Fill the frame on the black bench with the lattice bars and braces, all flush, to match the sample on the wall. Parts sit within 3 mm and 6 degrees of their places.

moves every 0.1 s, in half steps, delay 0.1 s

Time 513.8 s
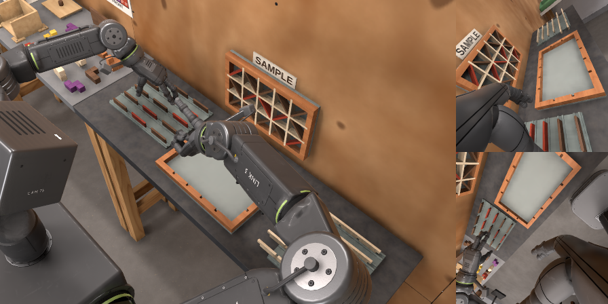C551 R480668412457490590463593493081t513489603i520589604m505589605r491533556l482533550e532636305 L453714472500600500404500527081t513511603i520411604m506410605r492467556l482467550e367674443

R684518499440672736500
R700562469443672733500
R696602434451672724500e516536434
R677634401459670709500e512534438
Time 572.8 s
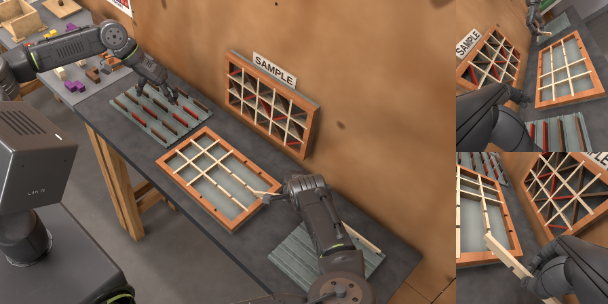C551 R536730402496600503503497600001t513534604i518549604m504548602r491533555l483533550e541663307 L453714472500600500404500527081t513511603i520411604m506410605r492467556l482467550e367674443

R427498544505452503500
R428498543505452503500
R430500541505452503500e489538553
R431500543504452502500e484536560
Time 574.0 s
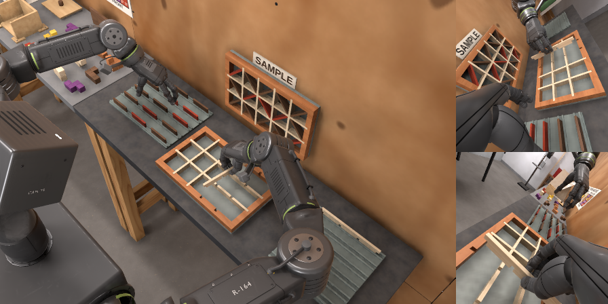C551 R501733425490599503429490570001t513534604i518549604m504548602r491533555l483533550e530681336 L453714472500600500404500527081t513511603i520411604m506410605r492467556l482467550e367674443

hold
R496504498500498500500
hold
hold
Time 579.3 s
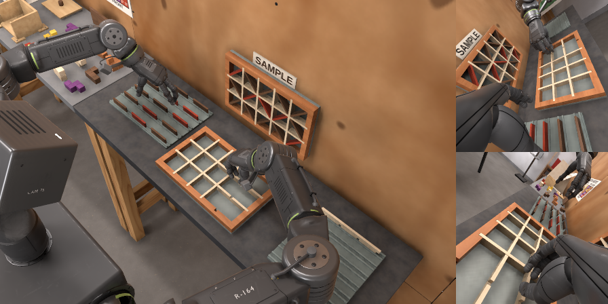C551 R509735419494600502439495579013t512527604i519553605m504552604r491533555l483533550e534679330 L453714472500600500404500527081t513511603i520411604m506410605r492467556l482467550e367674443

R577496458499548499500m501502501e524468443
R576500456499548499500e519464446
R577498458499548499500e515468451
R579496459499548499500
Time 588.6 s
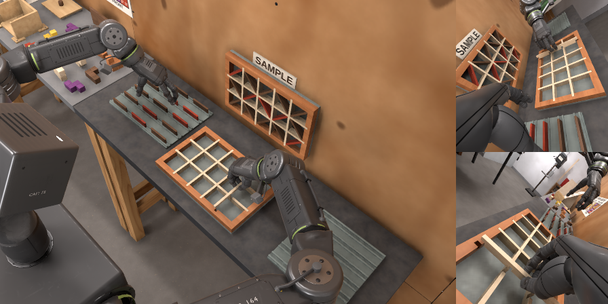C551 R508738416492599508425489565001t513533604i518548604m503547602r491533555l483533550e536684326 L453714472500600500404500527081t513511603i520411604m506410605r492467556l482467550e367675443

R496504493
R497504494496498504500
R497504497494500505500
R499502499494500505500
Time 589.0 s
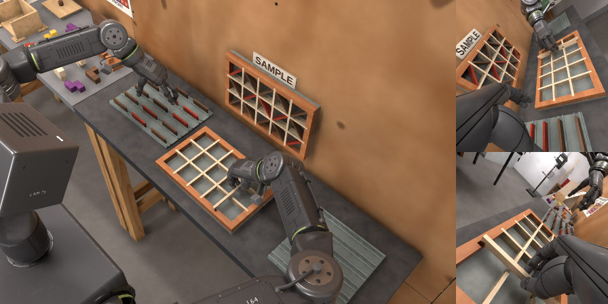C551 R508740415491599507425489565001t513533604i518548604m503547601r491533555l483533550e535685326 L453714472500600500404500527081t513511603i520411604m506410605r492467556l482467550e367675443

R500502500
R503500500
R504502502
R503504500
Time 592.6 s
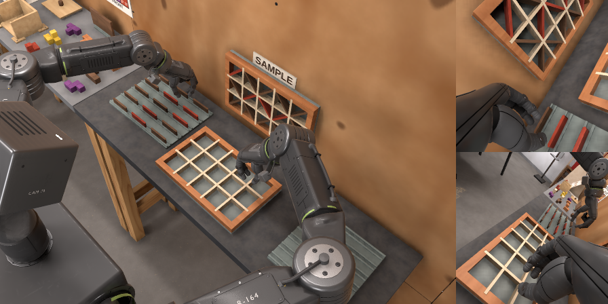C551 R517716404501600493428506569014t513526604i520553605m505553605r491533555l483533550e539666316 L472725488500600499410499456017t513476605i520447606m505446605r492467556l482467550e384675447

R587492384504516502500 L541542531503452500500
R589498380504516502500 L539550529503456500500i500499500
R587502382503516500500 L531554523501466499500
R584504384504514499500e498510389 L522554515501476499500
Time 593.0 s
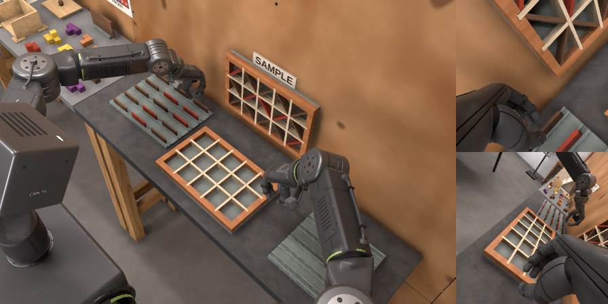C551 R530714389500600496434503575014t513526604i520553605m505553605r491533555l483533550e542667301 L478731493500600499423499437015t513474605i520447606m505447605r492467556l482467550e392677448

R581506390503514500500 L509538508
R575508398503514500500
R561512416503512500500 L499506499503498500500
R547518436503508500500
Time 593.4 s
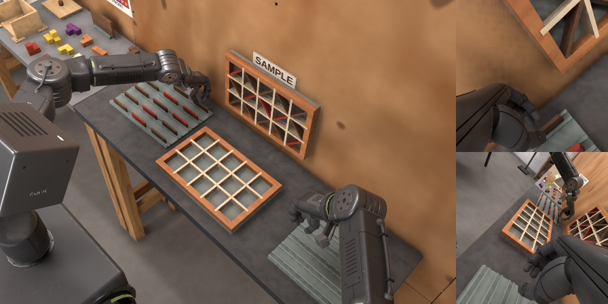C551 R543715371500600499440501580014t513526604i520553605m505553605r491533555l483533550e541669283 L481738495500600499430500429015t513474605i520447605m505447605r492467556l482467550e397680447

R528516462
R512510481500502500500
hold
hold
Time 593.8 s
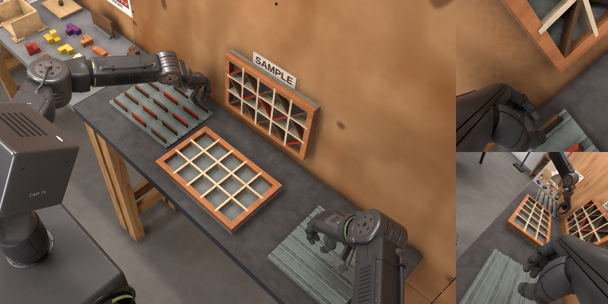C551 R550717363499600500443499582014t513526604i520553605m505553605r491533555l483533550e540671276 L481739495500600500430500429015t513474605i520447605m505447605r492467556l482467550e397680447

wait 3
L497498500
hold
hold
L497498500
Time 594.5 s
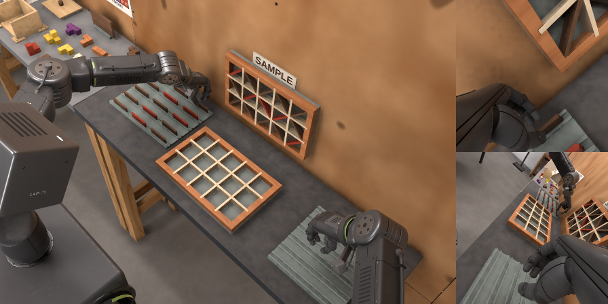C551 R550717363500600500443500582014t513526604i520553605m505553605r491533555l483533550e540671276 L481739495500600500430500429015t513474605i520447605m505447605r492467556l482467550e397680447

hold
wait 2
L500510500
L500520500500498500500
L501528501
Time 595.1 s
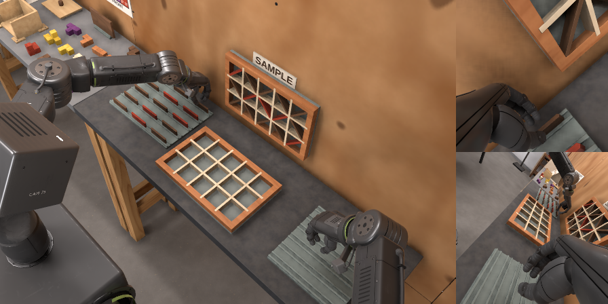C551 R550717363500600500443500582014t513526604i520553605m505553605r491533555l483533550e540671276 L481739495500600500430500429015t513474605i520447605m505447605r492467556l482467550e397680447

L501528501
L500518500e516502499
L499510499e510500499
hold
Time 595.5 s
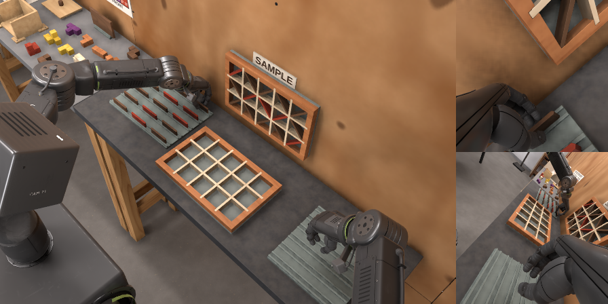C551 R550717363500600500443500582014t513526604i520553605m505553605r491533555l483533550e540670276 L481744496500600500430500428015t513474605i520447605m505447605r492467556l482467550e399681447

hold
L499498499
hold
Lt500494500i500505500m500505500
L499498499
Lt500494500i500505500m500506500
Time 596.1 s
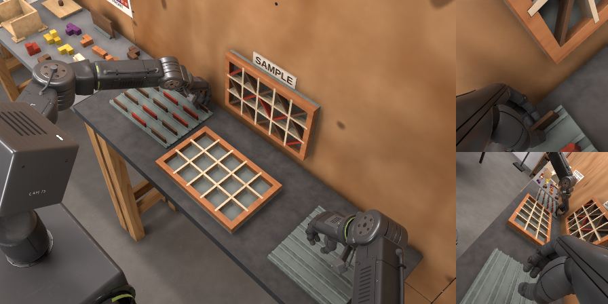C551 R550717363500600500443500582014t513526604i520553605m505553605r491533555l483533550e540670276 L481744496500600500430500428010t513472605i520449605m506449606r492467556l482467550e399681447

Lt500494500i500505500m500506500
Lt500499500i500505500m500504500
Lm500501499
L499500499t500492497i499502498m499504497
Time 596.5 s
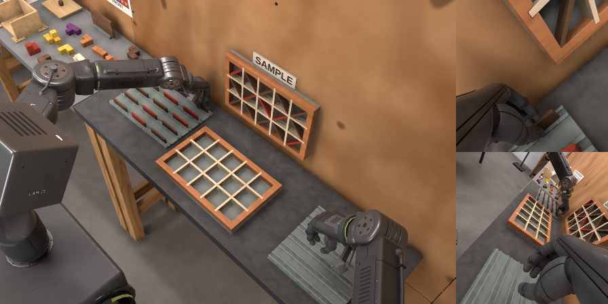C551 R550717363500600500443500582014t513526604i520553605m505553605r491533555l483533550e540670276 L481744496500600500430500428004t513470606i520454606m506453607r492467556l482467550e399681447

Lt501486495i499503498m499506497r500500498l501500498
R497498500 Lt502482493i499505497m499508496
Lt502483494i499506498r500500497
L499490499m500509496l501500498
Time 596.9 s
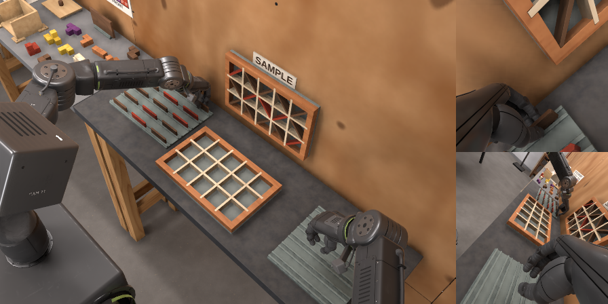C551 R550717363500600500443500582014t513526604i520553605m505553605r491533555l483533550e540670276 L481744496500600500430500428002t513467604i520453605m505452606r492467554l482467548e399681447

L499474499i498507497r500500498
L505454488499496499500t501486495i498508497r500500498l500500498
L516440467499490499500
L532442437500482497500r500500498l500500498
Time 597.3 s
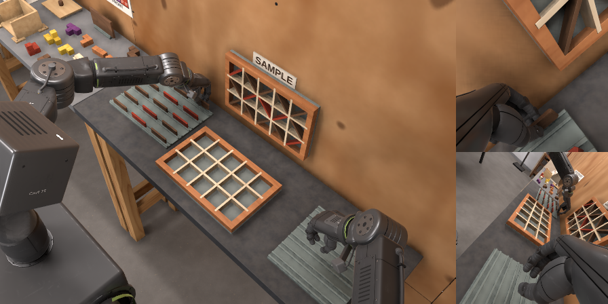C551 R550717363500600500443500582014t513526604i520553605m505553605r491533555l483533550e540670276 L482738494500600500432500427001t513467605i520454605m506454606r492467551l482467546e398679447

L550454409500474497500
L560472390500468497500r500500498l500499498e547482496
L565484380500466497500e557486492
L563492376502464496500e569494487
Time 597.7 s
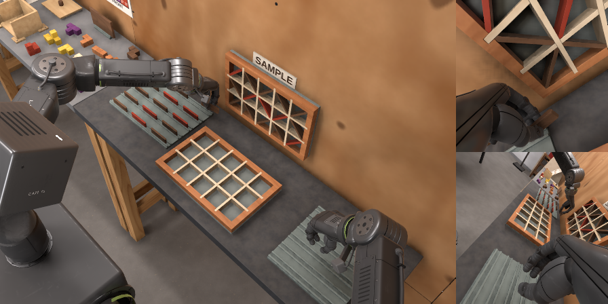C551 R550717363500600500443500582014t513526604i520553605m505553605r491533555l483533550e540670276 L490733481502600500442501418001t513468605i520454605m506454606r492467550l482467544e401676447

L563496376500464494500r500499499l500499499e579498483
L565496378500464494500e593492475
Re501502504 L565498378499464496500e604472466
L565496378500464497500e614456454
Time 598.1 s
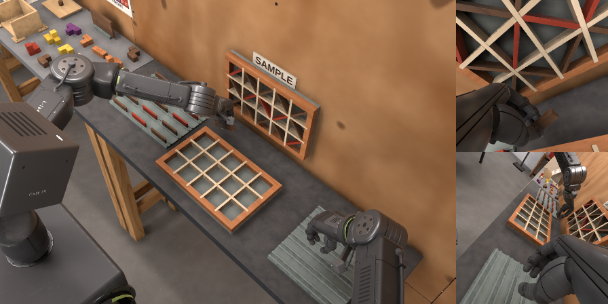C551 R550717363500600500443500582014t513526604i520553605m505553605r491533555l483533550e540671276 L501732461504600501460503408001t513468605i520454605m506454606r492466548l482466543e412675445

L565496378500464497500r500499499e621444440
L563498379500464497500e623438425
L562500380500464497500e624444411
L560504382500464494500e620452398
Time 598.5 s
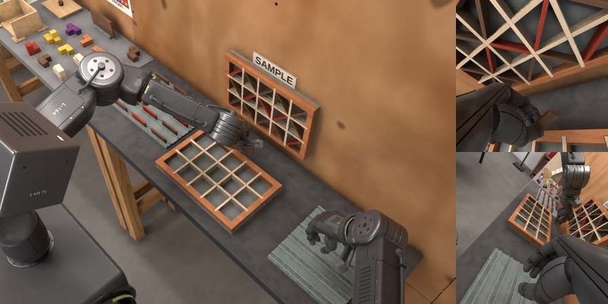C551 R550717363500600500443500582014t513526604i520553605m505553605r491533555l483533550e540671276 L513732439506600502482503402001t513468605i520454605m506454606r492465548l482465543e436665433

L556508386502464496500e611468390
L548514401502470496500r499499499l500499500e590494403
L535522423500478497500e566514424
L521524452500486497500e544522450
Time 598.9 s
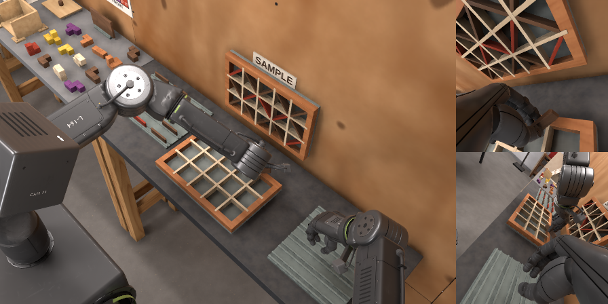C551 R550717363500600500443500582014t513526604i520553605m505553605r491533555l483533550e540671276 L522734424508600504498504400001t513468605i520454605m506454606r492465547l482465543e449661421

hold
hold
hold
hold
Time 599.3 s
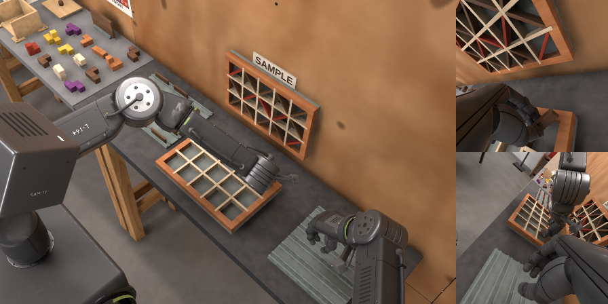C551 R550717363500600500443500582014t513526604i520553605m505553605r491533555l483533550e540671276 L524737420508600505503504400001t513468605i520454605m506454606r491464547l481464543e454663415

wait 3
L496500501t502485494r500499500
hold
hold
L496506501507500499500
L493512501514502498500
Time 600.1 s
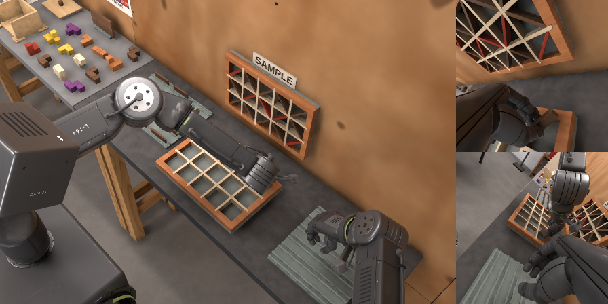C551 R550717363500600500443500582014t513526604i520553605m505553605r491533555l483533550e540671276 L524737420508600504503504400001t513467604i520454605m506454606r491464547l481464543e454663415

L492514500514504498500
L492514497510504499500
L492510497504504504500
L490508498502502509500e506502489
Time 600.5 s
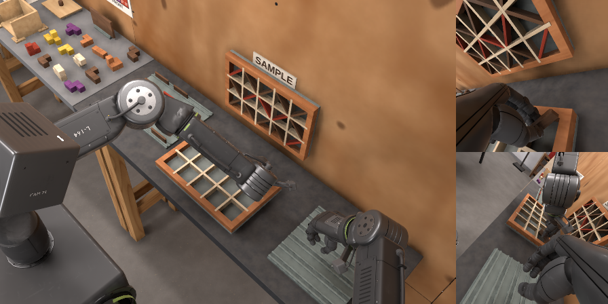C551 R550717363500600500443500582014t513526604i520553605m505553605r491533555l483533550e540671276 L523740420509599511501511401001t513467604i520454605m506454606r491464547l481464543e455664414

L490504501499502511500e511498485
L493502501501500513500e511494479
L496502501499498511500
L497502503501492507500e514502477
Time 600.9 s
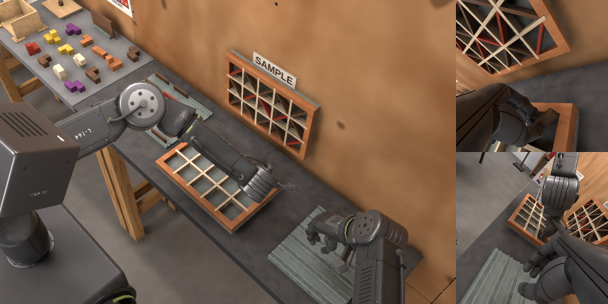C551 R550717363500600500443500582014t513526604i520553605m505553605r491533555l483533550e540671276 L522740420503599511499511401001t513467604i520454605m506454606r491464547l481464543e456663412

L496502504500488506500
L497500505500488503500e513498475
L497500503500496503500
L499500501501504501500e502504496
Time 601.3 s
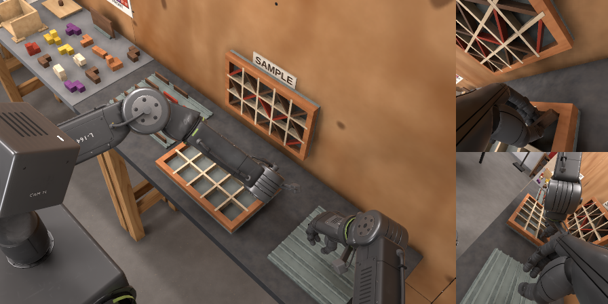C551 R550717363500600500443500582014t513526604i520553605m505553605r491533555l483533550e540670276 L522741420499599511504511401001t513468605i520454605m506454606r491464547l481464543e458663409

L497500500501510501500e500510506
L497500500500510500500
L499502499500506500500
L500504500499500501500
